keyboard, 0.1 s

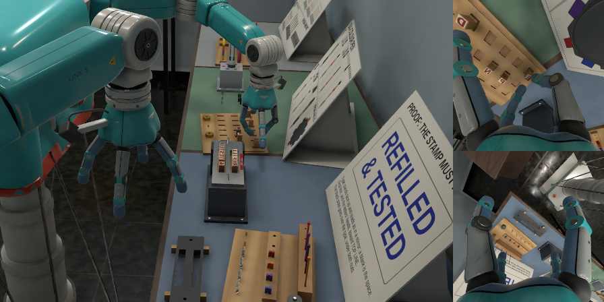R -118 427 659, 0 100 0, 9 0 100, 126, tips 0 -73 123, 72 0 123, 0 72 123, -72 0 123. L 107 622 1215, 0 100 0, 100 0 8, 16, tips 0 14 123, 95 0 109, 0 -15 123, -96 0 109. Base. Camera 678, 2 49 87, 100 -5 0

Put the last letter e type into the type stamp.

L> x1
